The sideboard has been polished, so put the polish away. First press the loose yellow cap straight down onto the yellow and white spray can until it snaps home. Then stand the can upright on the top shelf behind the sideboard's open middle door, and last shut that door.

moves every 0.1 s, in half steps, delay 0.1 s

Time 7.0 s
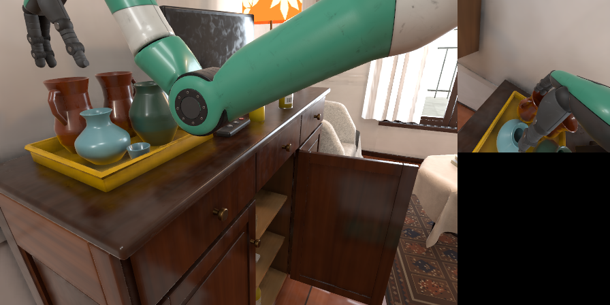C523 R412506394500600500415500552119t521487652i530630654m506630655

hold
R515494509503502505500t500506501i500494501m500494500
R538488523508506512500t500511501i500489501m500488500
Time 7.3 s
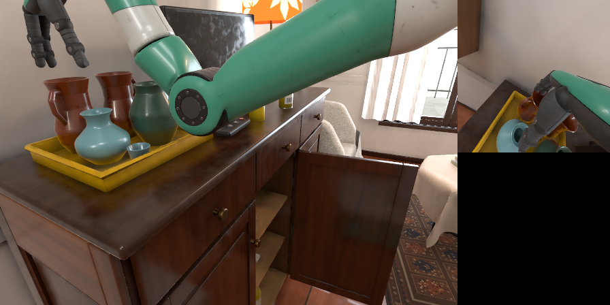C523 R413505395499600501415498553119t521488652i530628654m506629654

R564486538511512516500t500506502i500496501m500497500
R583486548513514519500t500513502i500493501m500495500
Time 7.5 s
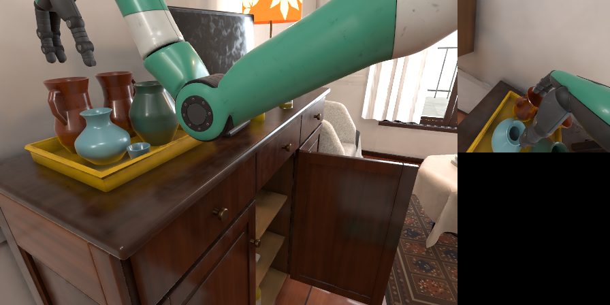C523 R420503399492600506418490556106t521495654i530621655m506622655

R592488552513514519500t500503500i500497500m500497500
R597494557511514516500t500506500i500496500m500496500
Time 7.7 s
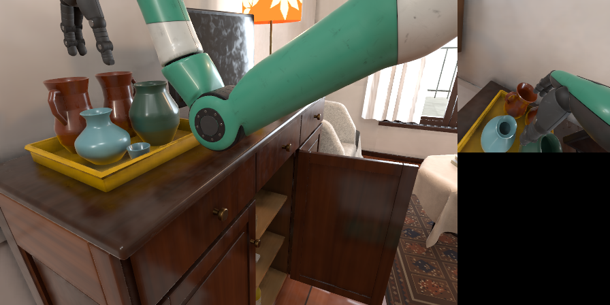C523 R430502405484598511422481560097t522501655i530617656m506620654

R598500555512516514500t500512501i500492501m500494500
R599504549510516512500t500497499i500502499m500499500
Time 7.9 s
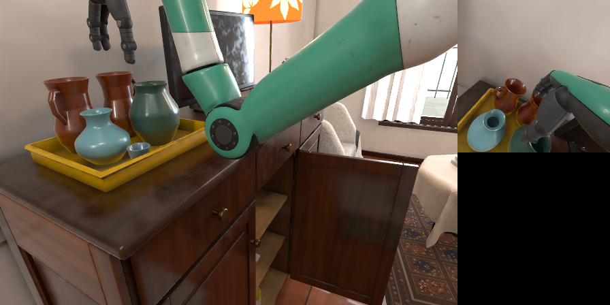C523 R440502412479596517427473563093t521503655i530616656m506618655

R597510549507514507500t500504500i500497500m500497500
R594516552505514505500t500491498i500505499m500502500
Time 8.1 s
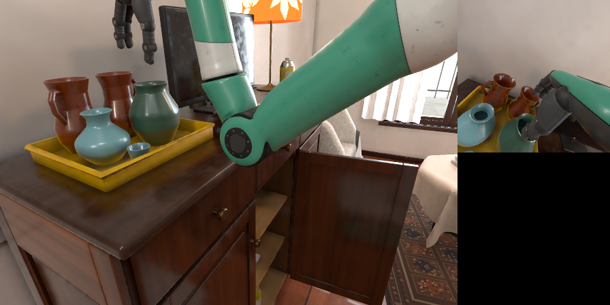C523 R451502417476595521432468566093t521503654i530616655m506617655

R592522552504514503500
R589528545502516502500
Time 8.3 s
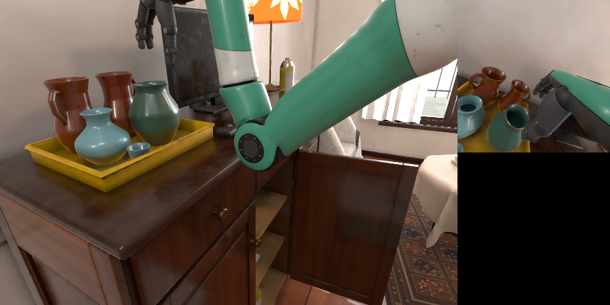C523 R462505423475594524436466569097t521500654i530617655m506618655

R587532545498516500500
R586536549496514497500
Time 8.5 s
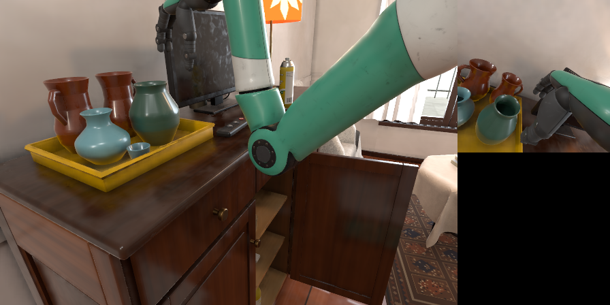C523 R471508428476594525441466573099t521498653i530618655m506618655

R585538555497514495500
R583540556495514495500
